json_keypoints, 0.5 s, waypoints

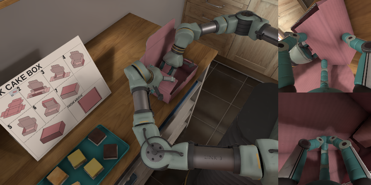R 579 -26 876, 5 43 -90, 9 90 43, 0, tips 0 -2 145, 3 7 147, -7 4 147. L 561 53 950, -3 -68 -73, 3 73 -68, 87, tips 0 51 147, 45 -25 146, -44 -27 147. Base. Camera 246 633 1686, 37 -50 -78, -80 -61 1
{"right": {"points": [573.5, -77.6, 984.7, 578.4, -35.0, 872.1, 580.3, -17.1, 880.8], "thumb": [0.0, -2.2, 145.3], "index": [2.5, 7.0, 147.0], "middle": [-7.4, 4.5, 146.5]}, "left": {"points": [564.4, 135.0, 1038.3, 562.3, 92.3, 914.1, 559.5, 14.2, 986.9], "thumb": [0.0, 51.0, 147.0], "index": [44.6, -25.5, 146.4], "middle": [-44.4, -26.7, 146.5]}, "base": [0.0, 0.0, 0.000]}

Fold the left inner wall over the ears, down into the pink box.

{"right": {"points": [573.8, -76.5, 977.7, 576.6, -49.4, 857.8, 581.7, -1.4, 880.6], "thumb": [0.0, 19.8, 129.9], "index": [-25.2, -14.9, 120.1], "middle": [21.7, -12.3, 121.8]}, "left": {"points": [563.5, 118.2, 1037.5, 561.6, 89.5, 909.4, 558.5, 3.8, 973.2], "thumb": [0.0, 51.2, 147.0], "index": [45.0, -25.5, 146.5], "middle": [-44.8, -26.4, 146.9]}, "base": [0.2, 0.0, 0.000]}
